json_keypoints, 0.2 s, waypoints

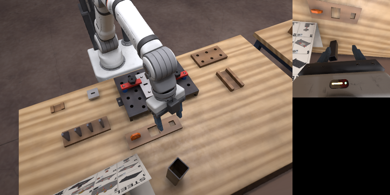R 688 73 988, 27 6 -96, -22 98 0, 70. Base. Camera 909 -76 1522, -53 17 -83, 38 92 -5
{"arm": {"points": [655.8, 65.6, 1103.6, 697.9, 28.5, 988.3, 678.3, 116.7, 988.1]}, "base": [0.0, 0.0, 0.000]}

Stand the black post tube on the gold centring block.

{"arm": {"points": [758.7, 38.8, 1111.4, 809.0, 5.4, 998.3, 785.7, 92.6, 998.2]}}
